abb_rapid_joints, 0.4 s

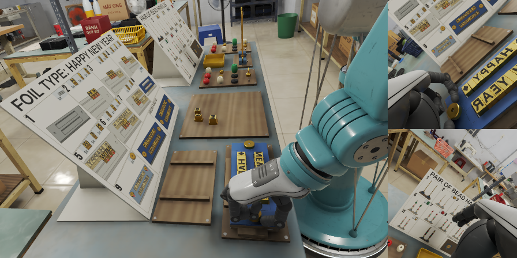R joints 41 8 -35 118 8 -114 38, 464 -89 320, 0 0 -100, 100 0 0, 96, tips 15 -12 123, 21 106 124, 4 106 125. L joints -17 83 -54 86 -64 -23 164, 214 573 14, 0 0 -100, -96 -27 0, 8, tips 4 -30 106, 30 -63 108, 6 -44 71. Torso joints 426. Base. Camera 170 821 379, 38 -73 -56, -92 -38 -13
T_ROB_R: MoveAbsJ [41.4,7.9,-34.9,117.7,8.1,-114.2,38.3], vmax, fine, tool0;
T_ROB_R: g_MoveTo 96.0;
T_ROB_R: Set_thumb [15.0,-11.9,123.1];
T_ROB_R: Set_index [21.2,105.6,124.3];
T_ROB_R: Set_middle [4.0,106.2,125.3];
T_ROB_L: MoveAbsJ [-16.8,83.5,-54.0,86.4,-63.8,-22.5,164.1], vmax, fine, tool0;
T_ROB_L: g_MoveTo 8.3;
T_ROB_L: Set_thumb [4.5,-30.2,106.3];
T_ROB_L: Set_index [30.3,-62.9,108.1];
T_ROB_L: Set_middle [6.4,-44.1,71.2];
Set_torso [426.1];
Set_base [0.0,0.0,0.0];

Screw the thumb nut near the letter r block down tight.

T_ROB_L: MoveAbsJ [-16.9,83.5,-54.0,86.4,-63.8,-22.5,164.2], vmax, fine, tool0;
T_ROB_L: g_MoveTo 13.2;
T_ROB_L: Set_thumb [20.3,-27.8,106.2];
T_ROB_L: Set_index [17.8,-66.5,108.1];
T_ROB_L: Set_middle [6.4,-44.1,71.3];
